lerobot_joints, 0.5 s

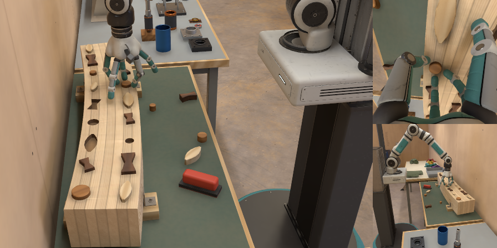R joints 10 31 105 0 44 35, 574 -93 166, -1 0 -100, 71 -71 0, 41, tips 0 -29 147, 99 -32 139, 16 23 146, -17 23 147, -98 -32 140. Torso joints 695. Base. Camera 580 1144 826, -13 -82 -56, -99 15 0
{"j1.pos": 10.2, "j2.pos": 31.0, "j3.pos": 105.5, "j4.pos": -0.3, "j5.pos": 43.9, "j6.pos": 34.9, "grip.pos": 26, "thumb_x.pos": 0.0, "thumb_y.pos": -29.0, "thumb_z.pos": 146.7, "index_x.pos": 99.4, "index_y.pos": -32.1, "index_z.pos": 139.1, "middle_x.pos": 16.5, "middle_y.pos": 23.3, "middle_z.pos": 146.4, "ring_x.pos": -16.6, "ring_y.pos": 22.8, "ring_z.pos": 146.7, "little_x.pos": -97.7, "little_y.pos": -31.8, "little_z.pos": 139.9, "t1.pos": 694.9, "forward.pos": 0.0, "left.pos": 0.0, "turn_left.pos": 0.0}

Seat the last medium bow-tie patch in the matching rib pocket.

{"j1.pos": 10.2, "j2.pos": 27.3, "j3.pos": 110.5, "j4.pos": -0.4, "j5.pos": 42.5, "j6.pos": 34.9, "grip.pos": 26, "thumb_x.pos": 0.0, "thumb_y.pos": -28.3, "thumb_z.pos": 146.7, "index_x.pos": 112.3, "index_y.pos": -36.6, "index_z.pos": 129.9, "middle_x.pos": 17.0, "middle_y.pos": 22.6, "middle_z.pos": 146.4, "ring_x.pos": -17.3, "ring_y.pos": 22.7, "ring_z.pos": 146.7, "little_x.pos": -112.3, "little_y.pos": -36.9, "little_z.pos": 128.9, "t1.pos": 694.9, "forward.pos": 0.0, "left.pos": -0.1, "turn_left.pos": 0.0}
